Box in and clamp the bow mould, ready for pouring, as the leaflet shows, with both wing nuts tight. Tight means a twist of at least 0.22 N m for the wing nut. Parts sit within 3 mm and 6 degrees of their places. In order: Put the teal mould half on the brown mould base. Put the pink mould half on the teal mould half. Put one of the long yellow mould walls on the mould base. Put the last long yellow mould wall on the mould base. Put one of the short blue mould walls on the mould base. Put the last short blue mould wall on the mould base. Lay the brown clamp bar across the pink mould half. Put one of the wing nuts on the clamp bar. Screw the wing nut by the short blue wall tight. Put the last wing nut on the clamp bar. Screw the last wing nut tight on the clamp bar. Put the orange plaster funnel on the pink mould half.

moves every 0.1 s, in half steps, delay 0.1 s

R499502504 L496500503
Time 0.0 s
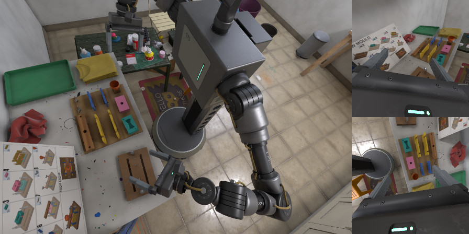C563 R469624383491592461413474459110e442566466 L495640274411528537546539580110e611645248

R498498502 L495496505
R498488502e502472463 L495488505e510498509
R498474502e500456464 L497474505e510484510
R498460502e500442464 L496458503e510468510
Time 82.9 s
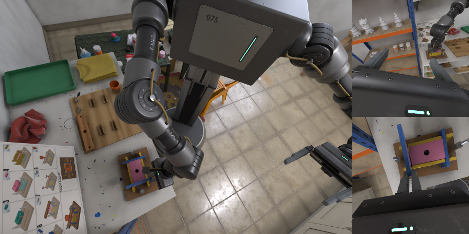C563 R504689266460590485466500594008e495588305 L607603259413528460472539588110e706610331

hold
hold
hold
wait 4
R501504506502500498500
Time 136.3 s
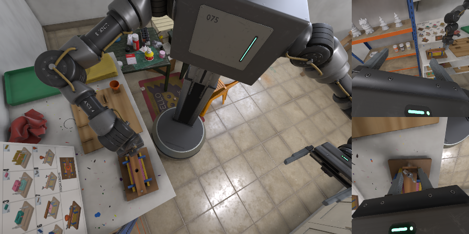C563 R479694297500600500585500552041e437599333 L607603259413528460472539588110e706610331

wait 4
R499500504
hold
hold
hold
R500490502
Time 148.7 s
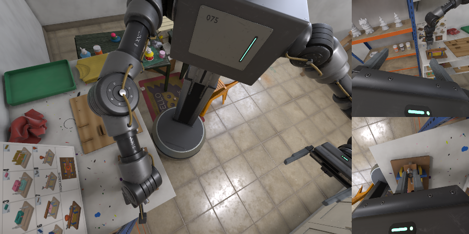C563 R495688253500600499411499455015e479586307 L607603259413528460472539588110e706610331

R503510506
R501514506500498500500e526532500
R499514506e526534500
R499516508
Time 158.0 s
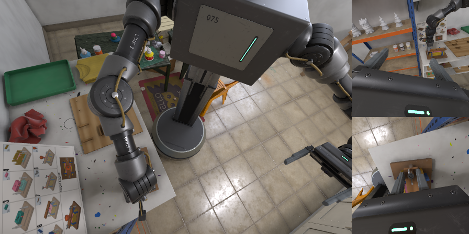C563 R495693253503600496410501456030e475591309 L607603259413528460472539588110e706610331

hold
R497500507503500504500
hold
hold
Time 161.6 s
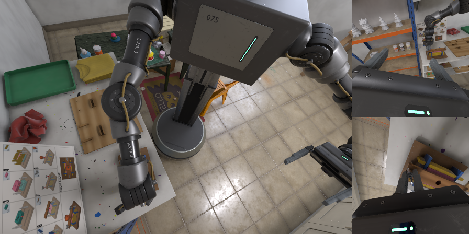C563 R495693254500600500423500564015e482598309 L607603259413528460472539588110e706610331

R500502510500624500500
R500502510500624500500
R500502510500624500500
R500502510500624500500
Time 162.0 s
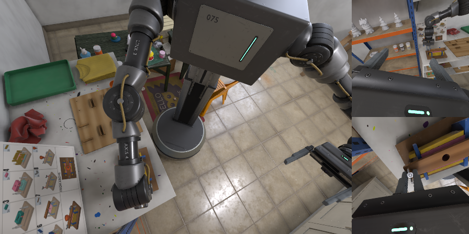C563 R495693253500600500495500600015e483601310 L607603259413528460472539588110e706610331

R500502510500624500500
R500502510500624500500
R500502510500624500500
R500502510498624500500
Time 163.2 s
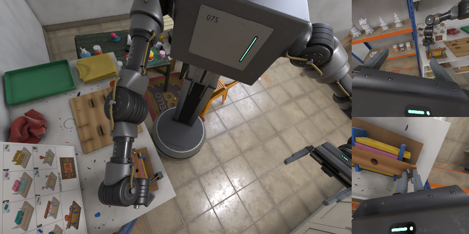C563 R495693253500600501577500436015e483607312 L607603259413528460472539588110e706610331

hold
hold
R500500510500498500535
R500500510500494500500
R500500510500482500500
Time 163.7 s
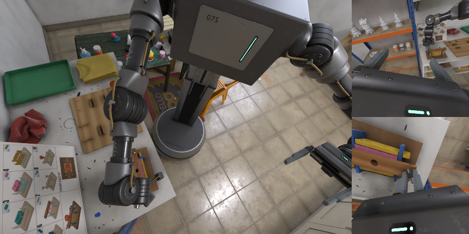C563 R495693253500600500577500436020e483608313 L607603259413528460472539588110e706610331

R502500510500466500500
R502498510500436500500
R504498510500406498500
R502496510500388500500
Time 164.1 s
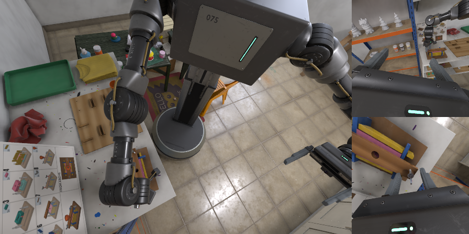C563 R495694254500600501593500462050e483607312 L607603259413528460472539588110e706610331

R500498510498384500500
R500498512498384500500
R500498512500384500500
R502496510500382500500
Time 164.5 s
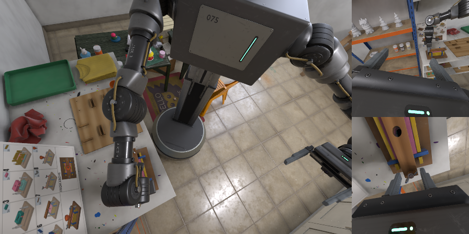C563 R495694254500600500592500539050e483606312 L607603259413528460472539588110e706610331

R502496510500384500500
R502498510500384500500
R502500512500384500500
R500498510500382500500
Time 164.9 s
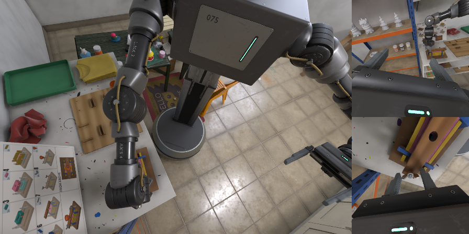C563 R495694253500600500537500593050e483604311 L607603259413528460472539588110e706610331

R500498512500384500500e515482493
R500498510500384500500
R500498512500384500500
R500498510500384500500
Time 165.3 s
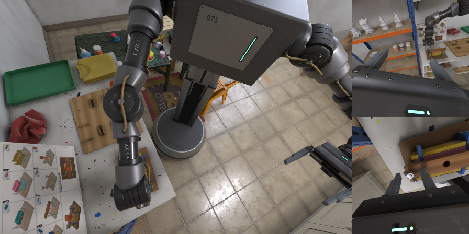C563 R495694253500600500460500592050e483601310 L607603259413528460472539588110e706610331

R500498510498382500500
R500500510500384500500
R500500510500384500500
R502500510500384500500
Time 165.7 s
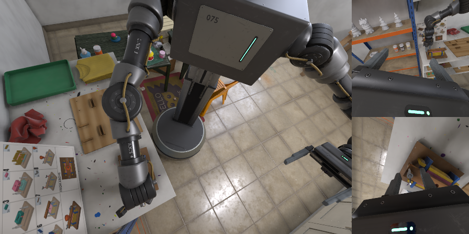C563 R494694253500600500407500536050e482598309 L607603259413528460472539588110e706610331

R500498510500384500500
R499498508500384500500
R501500508500382500500
R499500508500384500500
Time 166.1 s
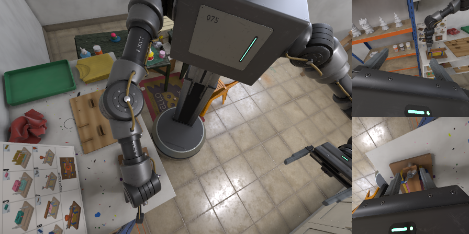C563 R495694254500600500409500459050e482594308 L607603259413528460472539588110e706610331

R499500508500384500500e516498497
R499500506500384500500e516508501
R501500506500384498500e514514502
R499500506500382500500
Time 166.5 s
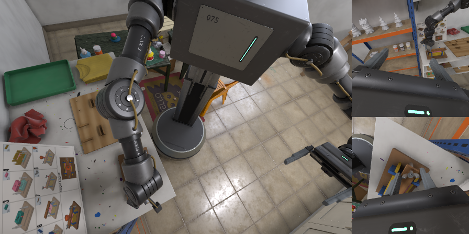C563 R495694254500600500465500406050e482591308 L607603259413528460472539588110e706610331

R499500508500388500480
R501500508500412500500
R501500506500442500460
R501500506500468500465
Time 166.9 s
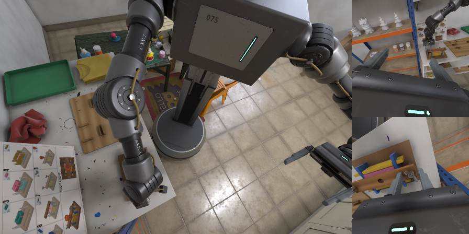C563 R495694254500600500531500405035e482588307 L607603259413528460472539588110e706610331

R499500506500486500500
hold
R497500507500510500500
R497500507500548500500
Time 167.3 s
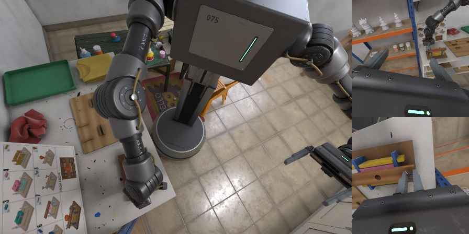C563 R495694253500600500541500409014e483587307 L607603259413528460472539588110e706610331

R499500508500590500500
R497500509500616500500
R497500509500622500500
R497500509500620500500
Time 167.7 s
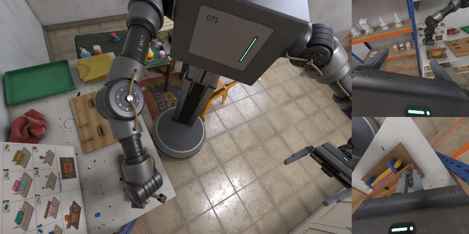C563 R495694253500600500483500402014e482590307 L607603259413528460472539588110e706610331

R498500511500620500500
R498500511500620500500
R500500510500620500500
R500500510500618500500
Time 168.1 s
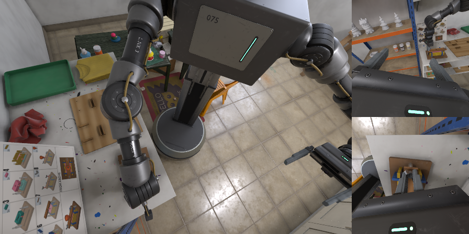C563 R495694253500600500417500445014e481595309 L607603259413528460472539588110e706610331

R500500510500618500500
R500500512500620500500
R500498512500620500500
R500498512500618500500
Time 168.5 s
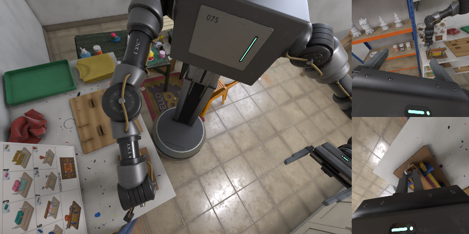C563 R495694253500600500403500522014e482599310 L607603259413528460472539588110e706610331

R500498512500620500500
R500498512500620500500
R500498512500620498500
R500498512500618498500
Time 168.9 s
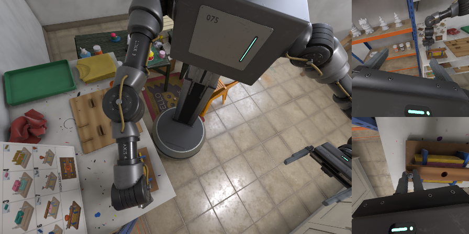C563 R495694253500600500449500586014e483602310 L607603259413528460472539588110e706610331

R502498510500620500500
R502498510500620500500
R502498510500620500500
R502498510500620500500
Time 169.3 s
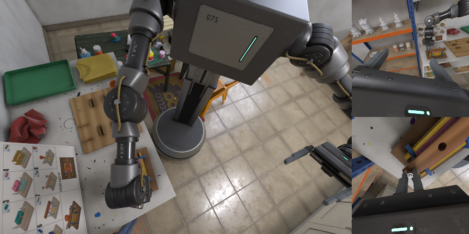C563 R495694254500600500527500596014e484604311 L607603259413528460472539588110e706610331

R502498510500620500500
R502498510498618500500
R502498510498620500500
R499498508498620498500
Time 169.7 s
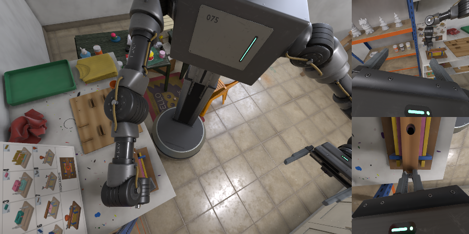C563 R495694254500600500588500547014e484606312 L607603259413528460472539588110e706610331

R499498508498620498500
R499498508498620500500
R501498508500620500500
R501498508500620500500
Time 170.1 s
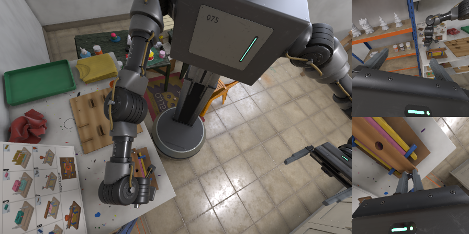C563 R495694254500600500595500469014e482609313 L607603259413528460472539588110e706610331

R499498508500620500500
R499496508498618500500
R499496508498614500500
R499496508500574500500
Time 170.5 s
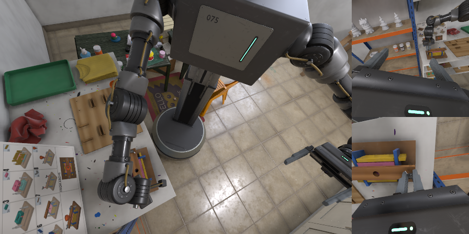C563 R495694254500600500543500410014e482611314 L607603259413528460472539588110e706610331

R499496508500532500500
hold
hold
R500496510500498500536
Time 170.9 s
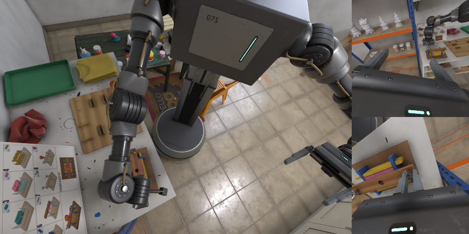C563 R495694253500600500521500402014e482612314 L607603259413528460472539588110e706610331

R500496510498494500500
R500498510498484500500
R500500510500466500500
R504500510500434500500
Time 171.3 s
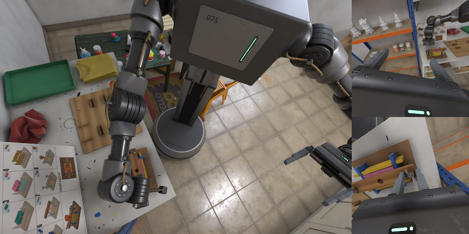C563 R494694254500600500528500404037e481613315 L607603259413528460472539588110e706610331

R503498508500406500500
R501498506500388500500
R501498506500384500500
R502498510500384500500
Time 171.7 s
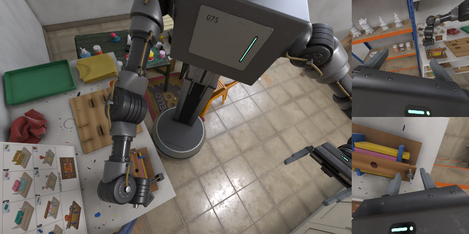C563 R495694253500600500579500439050e482610314 L607603259413528460472539588110e706610331

R500498510500384500500
R500498510500384500500
R502498510500382500500
R502498510500384500500
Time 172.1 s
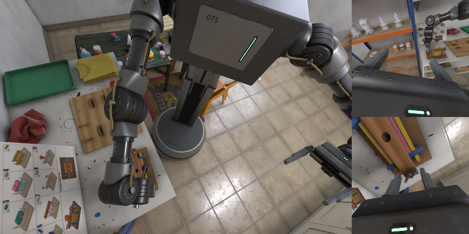C563 R495694254500600500599500513050e483608313 L607603259413528460472539588110e706610331

R502496510500382500500
R500496510500382500500
R500498512500384500500
R500498512500384500500
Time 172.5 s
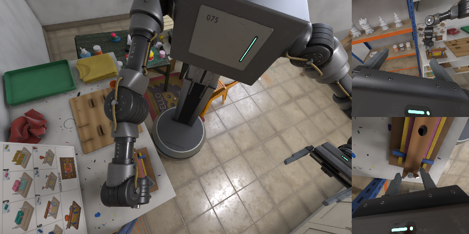C563 R495694253500600500560500580050e484606312 L607603259413528460472539588110e706610331

R502498512500384500500
R502498510500384500500
R502498512500384500500
R500498512500384500500
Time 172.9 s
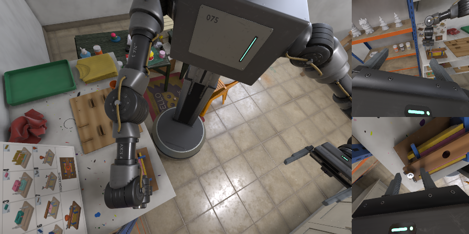C563 R495694253500600501485499599050e485605311 L607603259413528460472539588110e706610331

R500496512500382498500
R500498510500384498500
R500498512498384500500
R502498512498384500500
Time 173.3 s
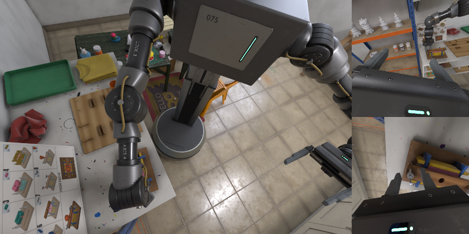C563 R494694253500600501419500559050e485603310 L607603259413528460472539588110e706610331

R500498512500382500500e511482494
R502498510500384500500
R502498510500382500500
R500498510500384500500
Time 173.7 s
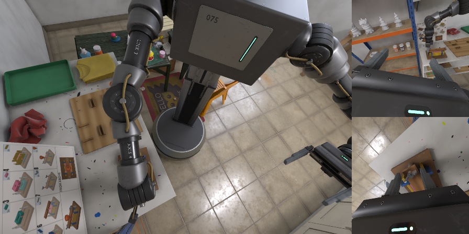C563 R495694253500600500401500484050e483599309 L607603259413528460472539588110e706610331

R500500510500384500500
R500500510500384500500
R499500508500388500480
R499498508500412500500
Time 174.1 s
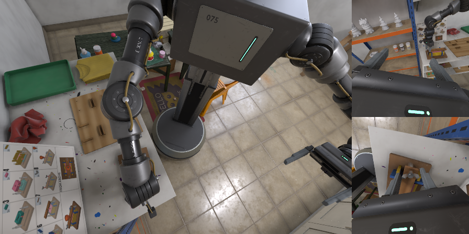C563 R495694254500600500442500419050e482595309 L607603259413528460472539588110e706610331

R499498508500442500460
R499500508500468500460
R499500508500484500471
R500500510500498500500
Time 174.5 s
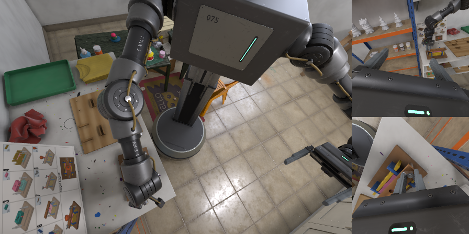C563 R495694253500600500476500403015e482592308 L607603259413528460472539588110e706610331

R502500510500512500500
R502500510500552500500
R502500510500594500500
R502500510500620500500
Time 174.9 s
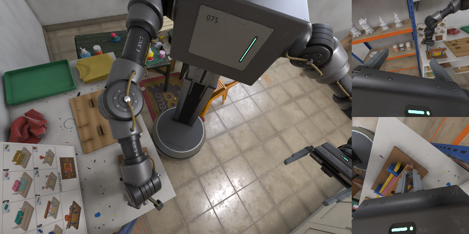C563 R495694253500600500458500409014e482593308 L607603259413528460472539588110e706610331

R502500510500626500500
R502500510500626500500
R502500510500628500500
R502500510500626498500
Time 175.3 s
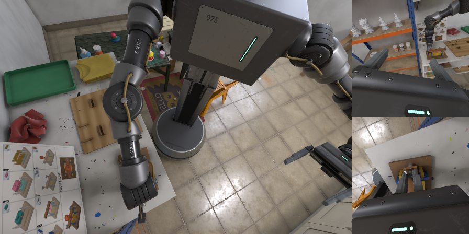C563 R495694253500600500404500471014e482598309 L607603259413528460472539588110e706610331

R502500510500626500500
R500500510500626500500
R500500510500626500500
R500498510500626500500
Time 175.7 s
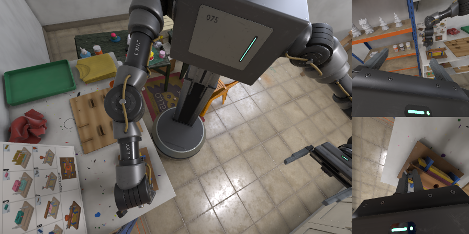C563 R495694253500600500415500553014e484601310 L607603259413528460472539588110e706610331

R500498510500626500500
R500498510498626500500
R500498510498626500500
R502498510500626500500
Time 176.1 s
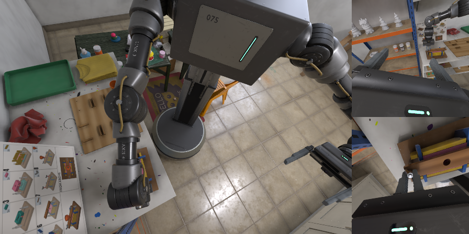C563 R495694253500600500484500599014e484604311 L607603259413528460472539588110e706610331

R502498510500624500500
R502498510500626500500
R502498510498626500500
R502498510498626500500
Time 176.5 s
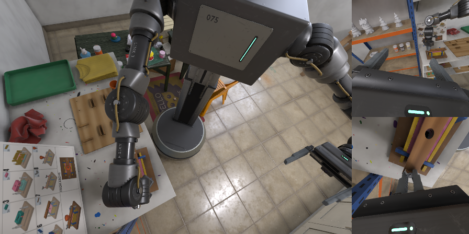C563 R495694253500600501564500577014e485605311 L607603259413528460472539588110e706610331

R502498510500624500500
R502498510500624498500
R502498510498626498500
R502498510498626500500
